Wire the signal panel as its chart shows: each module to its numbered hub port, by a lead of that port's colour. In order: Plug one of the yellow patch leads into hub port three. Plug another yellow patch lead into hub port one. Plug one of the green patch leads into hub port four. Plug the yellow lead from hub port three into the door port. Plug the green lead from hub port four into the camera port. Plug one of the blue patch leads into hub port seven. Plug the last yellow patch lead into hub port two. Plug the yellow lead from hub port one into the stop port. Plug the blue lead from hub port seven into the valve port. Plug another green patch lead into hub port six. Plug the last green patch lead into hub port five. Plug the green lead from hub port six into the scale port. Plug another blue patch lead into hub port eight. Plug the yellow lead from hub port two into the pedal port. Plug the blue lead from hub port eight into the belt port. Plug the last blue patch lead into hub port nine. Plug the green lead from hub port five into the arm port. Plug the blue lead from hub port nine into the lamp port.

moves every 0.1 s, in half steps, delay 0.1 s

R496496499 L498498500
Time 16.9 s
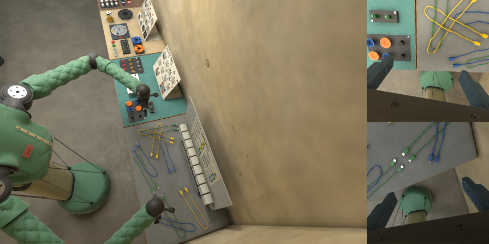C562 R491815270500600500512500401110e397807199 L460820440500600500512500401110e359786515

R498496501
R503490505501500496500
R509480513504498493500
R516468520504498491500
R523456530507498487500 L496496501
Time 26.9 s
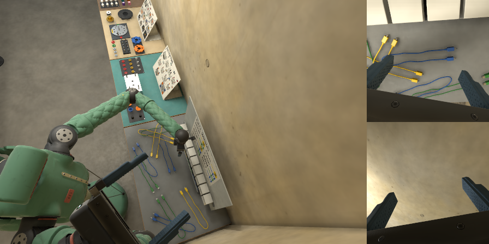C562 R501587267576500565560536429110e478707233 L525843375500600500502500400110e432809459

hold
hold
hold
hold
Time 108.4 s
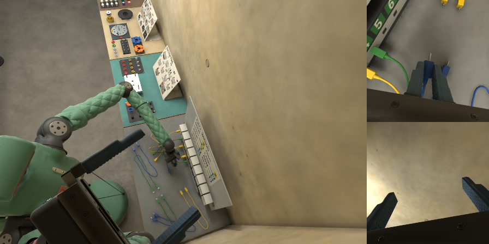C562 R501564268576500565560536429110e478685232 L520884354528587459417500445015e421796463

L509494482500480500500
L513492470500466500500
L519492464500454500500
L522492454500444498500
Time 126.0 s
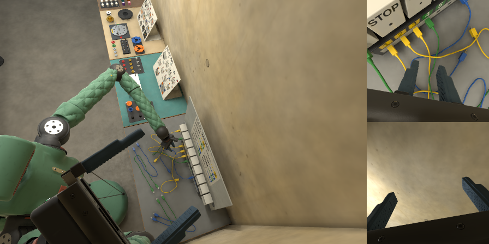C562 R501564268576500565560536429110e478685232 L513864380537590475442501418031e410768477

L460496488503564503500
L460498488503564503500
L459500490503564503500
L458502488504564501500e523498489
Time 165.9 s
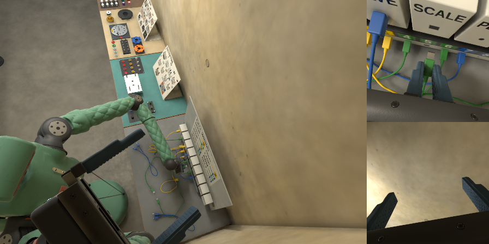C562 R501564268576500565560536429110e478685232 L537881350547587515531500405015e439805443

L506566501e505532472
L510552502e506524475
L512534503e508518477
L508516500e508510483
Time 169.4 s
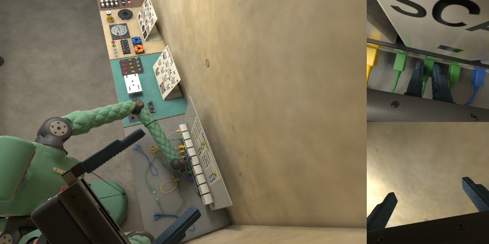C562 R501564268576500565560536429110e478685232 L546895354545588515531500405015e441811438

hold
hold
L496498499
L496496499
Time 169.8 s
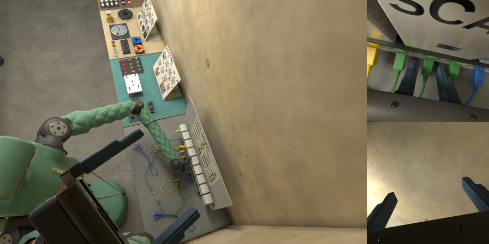C562 R500564268576500565560536429110e478685232 L545895354545588515531500405031e441811438

L490482498e509494496
L483464494e508486502
L475442492e506480508
L468424488
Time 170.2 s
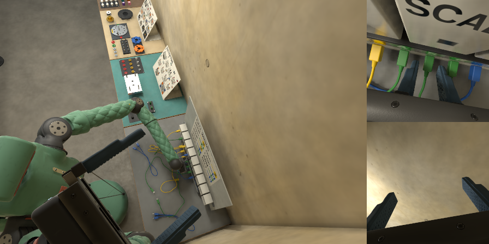C562 R501564268576500565560536429110e478685232 L543891353545588515531500405031e441809439

L466412488
L459412482500504500500
L441438471501518502500e498476518
L423466461501532504500e491480520
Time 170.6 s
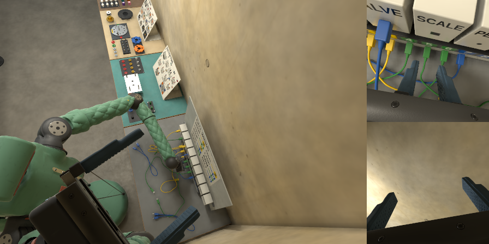C562 R500564268576500565560536429110e478685232 L535874350546588513528500404031e439804444

L411492450499542506500e487490518
L402508445498548508500e484498517
L402514445500548508500e487502511
L402516445501548506500e490502506
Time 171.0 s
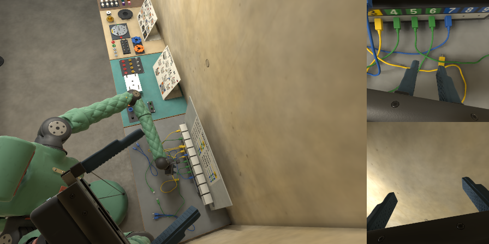C562 R500564268576500565560536429110e478685232 L517873340544590499498500400031e436800450

L403516443501550506500e495502503
L401516443501550506500e498502500
L401514443502550507500e503502497
L402514445502548507500e508502492
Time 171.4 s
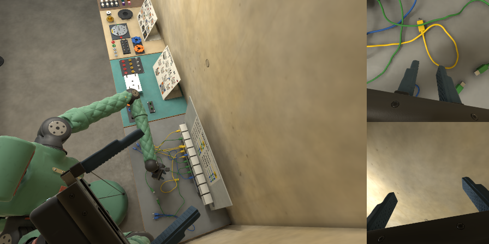C562 R500564268576500565560536429110e478685232 L497877329537592486463500407031e433801452

L404516446502548507500
L407518444502548507500
L426534449503540505500
L451548457503528503500
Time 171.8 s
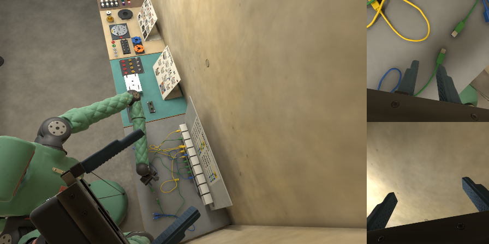C562 R500564268576500565560536429110e478685232 L478881318527593477434500425031e434802450

L479550470501516502500
L497536481e513512479
L502520492
L499504496
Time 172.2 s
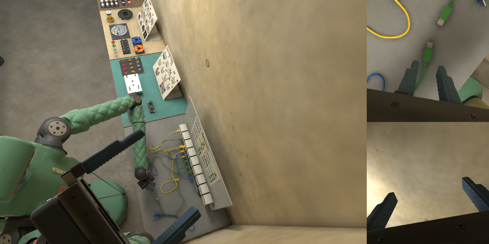C562 R501564268576500565560536429110e478685232 L475890312523594475427500432031e436807445

hold
hold
L501510494
L507526489
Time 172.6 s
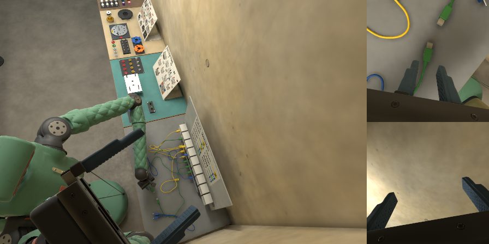C562 R500564268576500565560536429110e478685233 L475891312523594475427500431031e437807445

L512538486
L515540487500500498500
L514538487
L507530489
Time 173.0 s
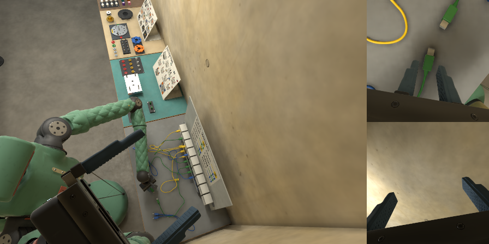C562 R501564268576500565560536429110e478685232 L478899310524594475427500432031e437811441

L501516494
hold
hold
L499496498500500500469
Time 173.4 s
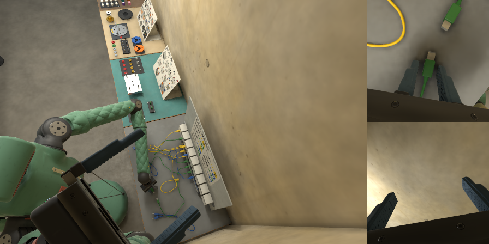C562 R500564268576500565560536429110e478685233 L479902309524594475427500431031e437813439

hold
hold
hold
L498496500
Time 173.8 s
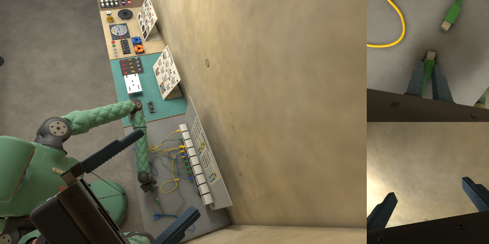C562 R501564268576500565560536429110e478685232 L479902309524594475427500431015e438813439

L495484503
L492468506e506482508
L489450512e506472516
L484442515500498500500e503470519
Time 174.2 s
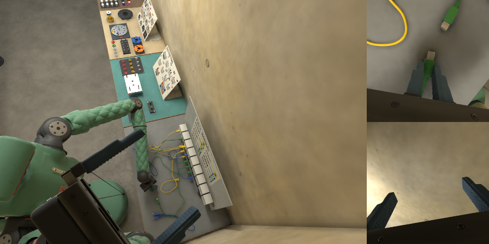C562 R500564268576500565560536429110e478685233 L478898310524594475427500431015e438811441

L485448513
L490462508
L495480505
hold
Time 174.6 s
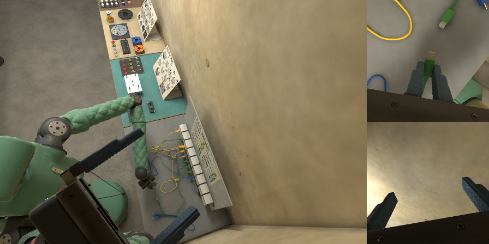C562 R500564268576500565560536429110e478685232 L476889313524594475428500431015e437806445

hold
hold
L509492504502494500500
L522486512502486500500
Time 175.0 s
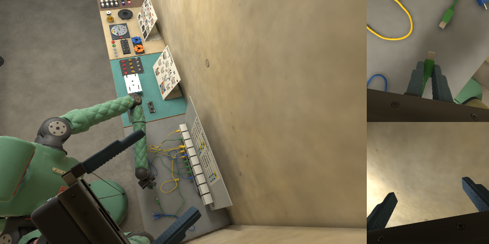C562 R501564268576500565560536429110e478685232 L476889313524594475428500431015e437806445

L539478524500474500500
L554472534500466498500
L572466544500458498500
L580464551500452500500e505484503
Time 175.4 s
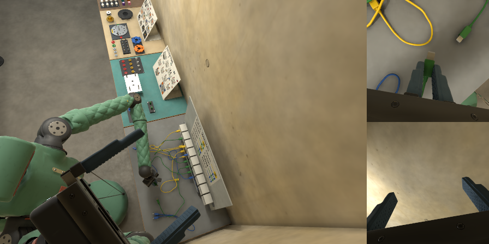C562 R500564268576500565560536429110e478685233 L486884319528594481443500418015e436805447

L586460552500448500500e510482500
L588458552500446500500e513486497
L588460552502446499500e516490494
L588462554502448499500e517492490
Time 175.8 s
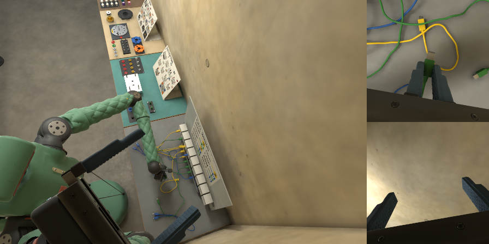C562 R501564268576500565560536429110e478685232 L504877331533594492478499402015e436801448

L584462551500450500500e520492486
L584462551500450500500e523494483
L583464549500450498500e526496478
L577472546502456499500e527498476
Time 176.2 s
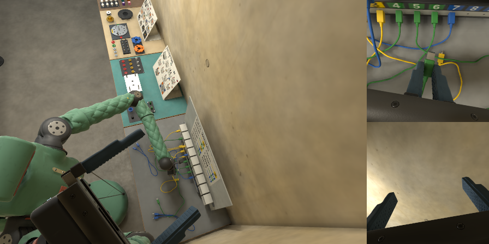C562 R500564268576500565560536429110e478685232 L522870342533594504514500401015e439799447

L570496536502472499500e525504473
L558518522500490500500e521510472
L546518513e516508477
L533506510e515504481
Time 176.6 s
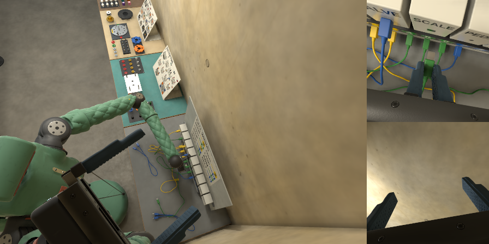C562 R501564268576500565560536429110e478685232 L536870349532594511531500405015e443799444

L516498504500500498500
hold
hold
hold
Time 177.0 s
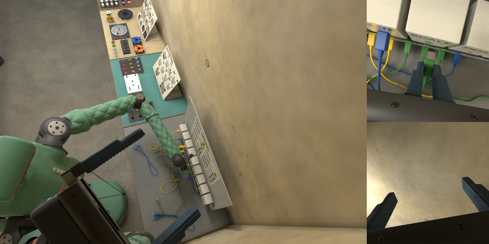C562 R500564268576500565560536429110e478685232 L540871351533594510531500405015e444799443

L503496505
L509496513
L511496513
L513496507
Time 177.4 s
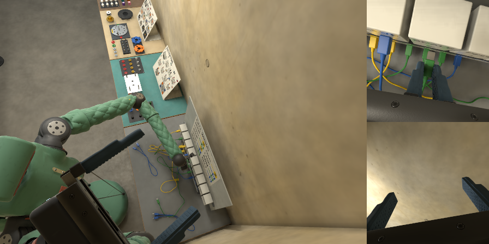C562 R500564268576500565560536429110e478685232 L541871352532594511531500405015e444799443

L514496503
L517496504
L517498504
L519498505
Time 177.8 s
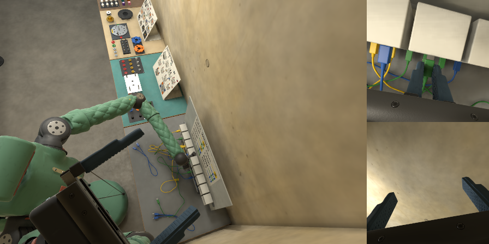C562 R500564268576500565560536429110e478685232 L544871354532594510531500405015e444798443

hold
L510498500
L502498499
L499498498
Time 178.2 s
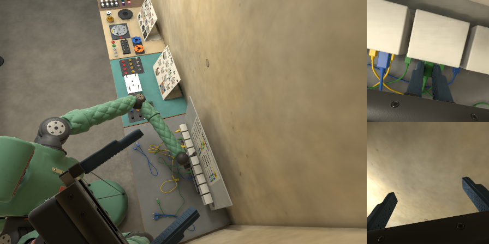C562 R500564268576500565560536429110e478685232 L546871354532594511531500405015e445798442

L497498497
L495498497
hold
hold
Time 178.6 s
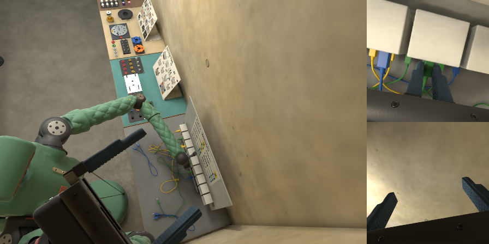C562 R501564268576500565560536429110e478685232 L546871354533594511531500405015e445799442

L495498497500500500516
hold
hold
hold
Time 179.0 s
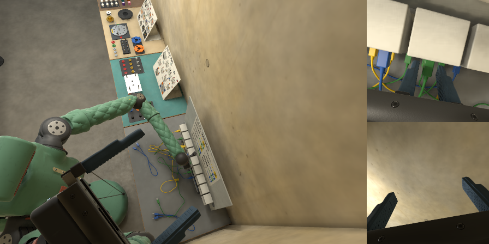C562 R500564268576500565560536429110e478685232 L545871354533594511531500405031e445799442

L495486497
L489470495
L481454487500506500500e510482500
L469442474500516500500
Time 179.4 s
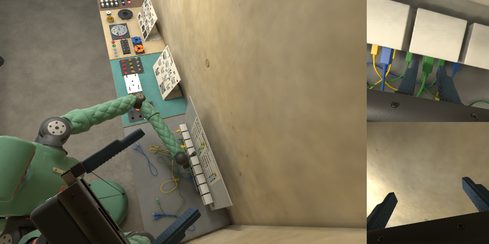C562 R501564268576500565560536429110e478685232 L544867354533594510530500405031e444798443

L464452460500532498500
L465480448500550498500
L469506441500560498500
L470514437501564496500e508500492
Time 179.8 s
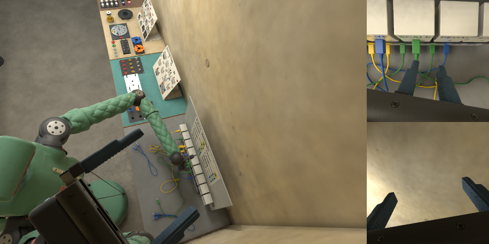C562 R500564268576500565560536429110e478685232 L538861345536593501503500400031e444794446

L470514437499564496500e511498490
L468512437499562498500e511500488
L469514435499564498500e512502486
L468512437497562497500e514502483
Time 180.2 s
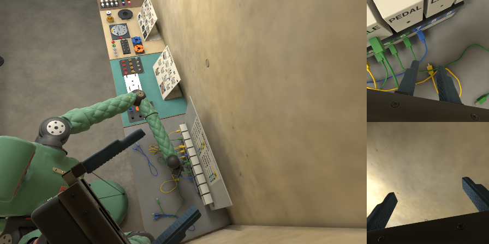C562 R501564268576500565560536429110e478685232 L532864332535593485459501409031e445793445

L468512437497564497500e516500483
L468512439497564497500
L470512439497564497500
L468514439498564500500
